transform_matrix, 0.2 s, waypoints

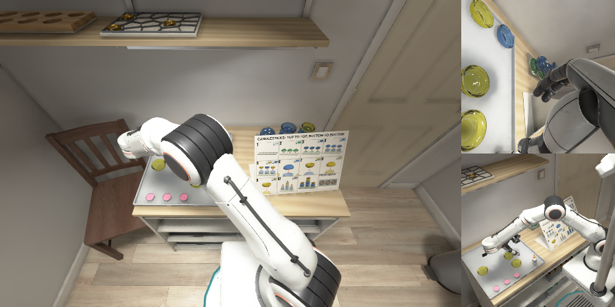R 515 288 157, -21 -54 -81, 82 -55 15, 87, tips 21 12 177, 34 120 178, 9 121 178, -14 57 94, -31 55 85. Base. Head 0 50. Camera 18 159 828, 64 0 -77, 0 -100 0
matrix: 0.529 0.822 -0.209 0.515 0.636 -0.548 -0.543 0.288 -0.561 0.154 -0.813 0.157; gripper: 0.087; thumb: 0.021 0.012 0.177; index: 0.034 0.120 0.178; middle: 0.009 0.121 0.178; ring: -0.014 0.057 0.094; little: -0.031 0.055 0.085
base: 0.000 0.000 0.000
head: -0.001 0.881

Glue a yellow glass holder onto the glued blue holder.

matrix: 0.619 0.772 -0.140 0.538 0.649 -0.605 -0.461 0.294 -0.441 0.195 -0.876 0.145; index: 0.034 0.121 0.178; ring: -0.015 0.058 0.093; little: -0.030 0.055 0.085
